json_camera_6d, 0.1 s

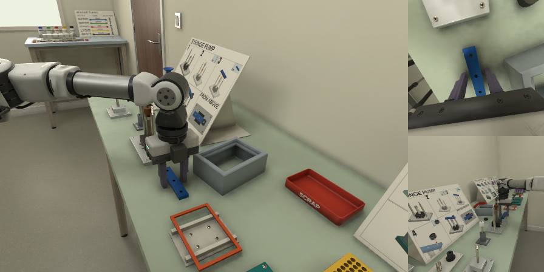R -74 106 607, -3 88 48, 88 -20 43, 40. Base. Camera 397, 3 -88 -48
{"arm": {"position": [-0.074, 0.106, 0.607], "rotation": [-0.476, -0.434, 0.765, 0.879, -0.204, 0.432], "gripper": 0.040}, "base": [0.000, 0.000, 0.000]}

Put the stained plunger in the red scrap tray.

{"arm": {"position": [-0.074, 0.102, 0.605], "rotation": [-0.476, -0.436, 0.764, 0.879, -0.203, 0.432], "gripper": 0.040}, "base": [0.000, 0.000, 0.000]}
